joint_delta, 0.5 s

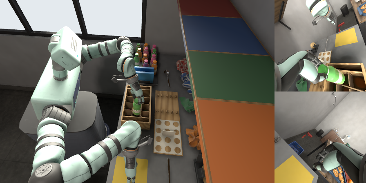R joints 152 94 -137 120 -150 137 -92, 441 -444 941, -2 -13 -99, -14 -98 13, 11, tips 13 27 105, 18 51 105, 3 52 105. L joints 112 36 -60 102 105 -88 66, 482 -99 989, 0 1 -100, -60 80 0, 21, tips 10 -22 104, 15 -56 105, 3 -54 105. Torso joints 127. Base. Camera 449 -569 1645, 5 63 -77, 100 -6 1

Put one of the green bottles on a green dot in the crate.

R500500500500500500500499t500500500i500500499 L479499490522466515517485t505470488i501522491m500509496 B500500500
